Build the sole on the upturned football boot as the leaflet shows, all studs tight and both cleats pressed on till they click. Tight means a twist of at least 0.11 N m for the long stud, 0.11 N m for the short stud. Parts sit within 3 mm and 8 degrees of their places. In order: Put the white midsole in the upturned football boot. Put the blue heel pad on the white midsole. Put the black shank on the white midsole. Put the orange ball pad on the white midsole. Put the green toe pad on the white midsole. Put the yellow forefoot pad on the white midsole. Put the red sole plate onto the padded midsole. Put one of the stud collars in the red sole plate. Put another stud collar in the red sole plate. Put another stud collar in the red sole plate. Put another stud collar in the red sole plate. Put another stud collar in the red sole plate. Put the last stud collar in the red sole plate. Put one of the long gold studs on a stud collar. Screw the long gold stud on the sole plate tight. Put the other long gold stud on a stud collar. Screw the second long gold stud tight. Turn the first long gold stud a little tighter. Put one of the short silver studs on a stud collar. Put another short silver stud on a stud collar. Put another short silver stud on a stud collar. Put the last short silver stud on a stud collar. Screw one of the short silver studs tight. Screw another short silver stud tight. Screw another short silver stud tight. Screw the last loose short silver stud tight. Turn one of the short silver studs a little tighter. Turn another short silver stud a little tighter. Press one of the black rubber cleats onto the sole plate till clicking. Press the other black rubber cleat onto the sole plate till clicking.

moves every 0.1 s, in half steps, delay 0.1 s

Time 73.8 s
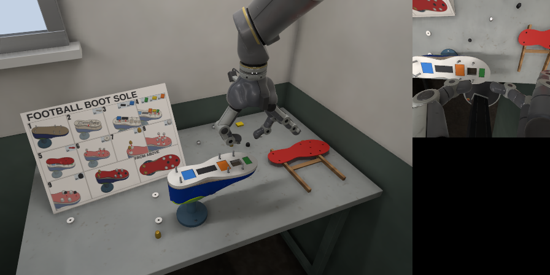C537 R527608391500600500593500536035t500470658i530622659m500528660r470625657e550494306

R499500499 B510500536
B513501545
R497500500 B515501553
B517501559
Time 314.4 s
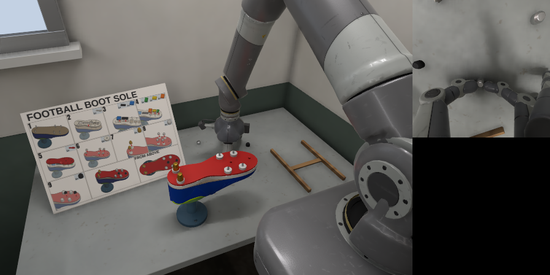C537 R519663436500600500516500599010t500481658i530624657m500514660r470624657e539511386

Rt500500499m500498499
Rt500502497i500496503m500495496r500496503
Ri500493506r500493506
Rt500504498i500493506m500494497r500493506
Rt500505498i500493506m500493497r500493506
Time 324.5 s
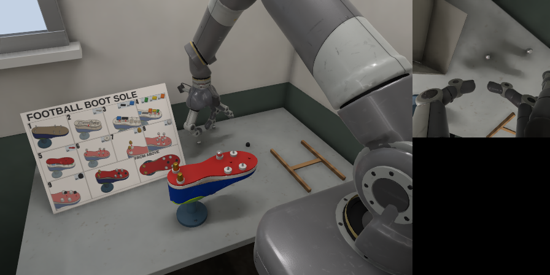C537 R497644452500600499569501572023t500476658i530624657m500522660r470624657e527514382

R493544534504532502500
R493528522503520503500
R495516512501508501500
hold
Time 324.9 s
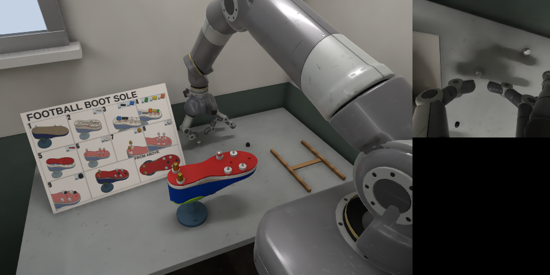C537 R495654460500600499585500553023t500476658i530624657m500522660r470624657e523526387

hold
R500498500
hold
hold
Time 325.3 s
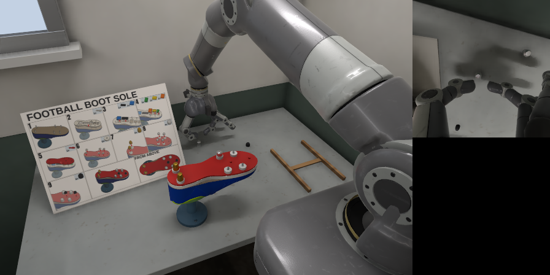C537 R495655461500600500586500551023t500476658i530624657m500522660r470624657e523527388

R500500500500502500500
hold
hold
R496510501
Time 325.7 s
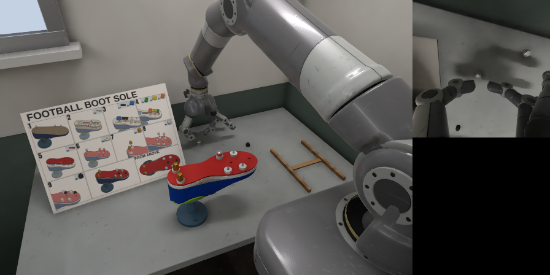C537 R494656461500600500586500551023t500476658i530624657m500522660r470624657e523527388

R492522500
R492530500
R496530501
R499522501
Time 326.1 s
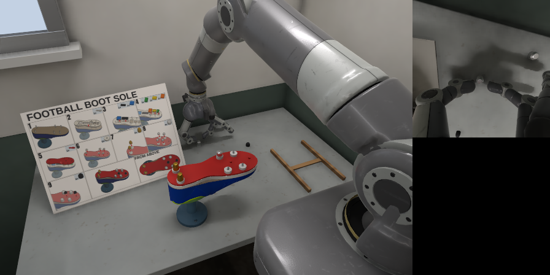C537 R493660461500600499586500551023t500476658i530624657m500522660r470624657e522531388

R500516500
hold
hold
hold
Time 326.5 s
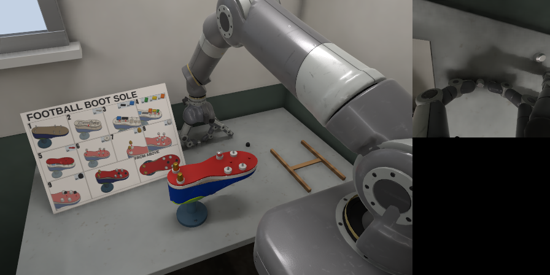C537 R493663461500600499586500551023t500476658i530624657m500522660r470624657e522533389

hold
Rt500504500m500496500
Rt500505500m500495500
Rm500495500
Rt500504500m500495500
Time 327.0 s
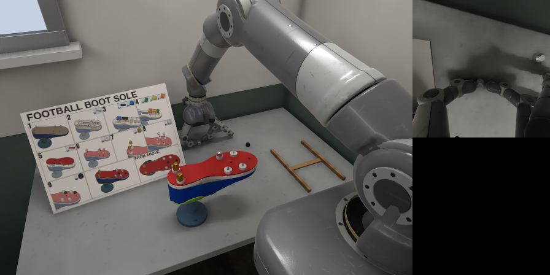C537 R493663461500600500586500551016t500480658i530624657m500519660r470624657e522533389

Rt500503500m500495500
Rt500503500m500495500
Rt500499499m500499499
Rt500501498i500498502m500497498r500498502
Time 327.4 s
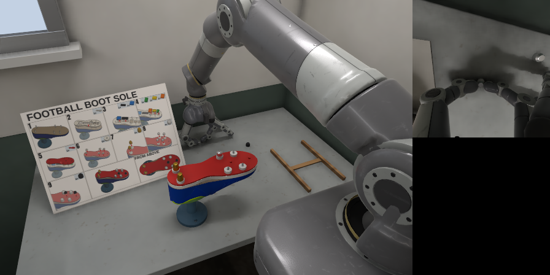C537 R493663461500600500586500551010t500482659i530624657m500515661r470624657e522533389

Rt500502498i500495504m500496497r500494505
Ri500494505m500495498r500493506
Ri500493506r500492506
Rt500503499i500494505r500492506
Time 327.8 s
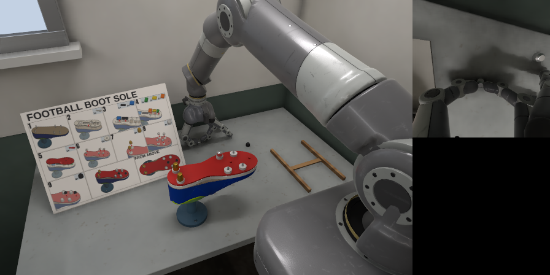C537 R493663461500600500586500551009t500482658i530620661m500514659r470619662e522533389

Ri500492505m500495498r500492506
R500498500t500504498i500492505m500494497r500492505
R501488499i500492505m500493497r500492505
R502472496t500505498i500493504r500492505
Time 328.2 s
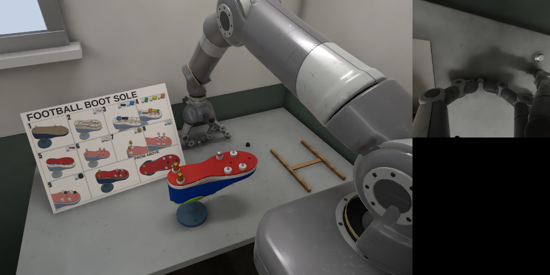C537 R493663461500600500586500551009t500482658i530611667m500514660r470610668e522533389

R511452485i500493504r500492505
R521438470i500493504m500492496r500492505
R531428456i500494503r500493504
R535426447i500494503r500495502e527410462
